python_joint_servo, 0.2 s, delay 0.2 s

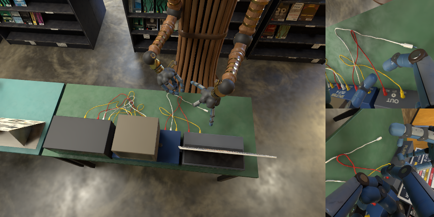R joints 14 -21 3 116 52 -83 -26, 476 -140 956, 40 68 -61, 87 -6 49, 0, tips 0 16 154, 17 0 179, 0 -24 111, -17 0 179. L joints -5 7 -13 99 22 -103 -37, 538 3 925, -8 -33 -94, -51 82 -25, 25, tips 0 22 162, 146 0 157, 0 -22 162, -145 0 158. Torso joints 586. Base. Camera 1105 -147 2061, -41 -7 -91, -11 99 -3
right.servo_j([0.246, -0.359, 0.046, 2.030, 0.899, -1.447, -0.447])
right.gripper.move(0.000)
right.move_thumb(0.000, 0.016, 0.154)
right.move_index(0.017, 0.000, 0.179)
right.move_middle(0.000, -0.024, 0.111)
right.move_ring(-0.017, 0.000, 0.179)
left.servo_j([-0.087, 0.114, -0.226, 1.721, 0.383, -1.789, -0.640])
left.gripper.move(0.025)
left.move_thumb(0.000, 0.022, 0.162)
left.move_index(0.146, 0.000, 0.157)
left.move_middle(0.000, -0.022, 0.162)
left.move_ring(-0.145, 0.000, 0.158)
torso.move(0.586)
base.move(0.000, 0.000, 0.000)

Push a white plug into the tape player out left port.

right.servo_j([0.268, -0.357, 0.111, 1.929, 1.152, -1.577, -0.573])
right.move_thumb(0.000, 0.019, 0.149)
right.move_middle(0.000, -0.026, 0.113)
left.servo_j([-0.109, 0.091, -0.238, 1.755, 0.231, -1.788, -0.412])
left.move_index(0.145, 0.000, 0.158)
left.move_middle(0.000, -0.023, 0.162)
